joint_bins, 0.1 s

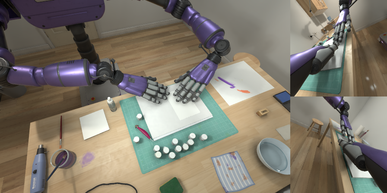R joints 80 1 -94 83 56 -39 29, 678 318 711, 2 18 -98, 43 89 17, 55, tips 97 182 130, 48 255 166, 8 270 177, -31 254 171, -69 210 155. L joints 50 64 -44 68 117 -73 -75, 747 662 714, 2 -16 -99, -44 89 -15, 52, tips 97 -182 130, 47 -251 170, 7 -270 176, -31 -253 171, -69 -214 149. Torso joints 353. Camera 1175 149 1507, -50 19 -84, 35 93 1

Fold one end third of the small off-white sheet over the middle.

128 128 128 128 129 128 127 82 128 128 128 128 128 128 128 128 128 128 128 128 128 128 128 128 128 128 127 128 127 127 78 128 128 128 128 128 128 128 128 128 128 128 128 128 128 128 128
